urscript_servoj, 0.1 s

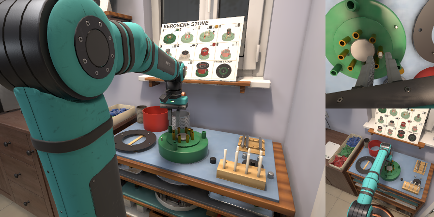R joints -21 -9 113 0 76 -1, 524 173 138, 0 0 -100, -36 93 0, 22. Camera -87 -268 449, 73 61 -31, 63 -78 -3
servoj([-0.3582, -0.1592, 1.9786, -0.0013, 1.3253, -0.0090])
rq_move(205)

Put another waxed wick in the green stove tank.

servoj([-0.2884, -0.2022, 1.9640, -0.0011, 1.3755, -0.0353])
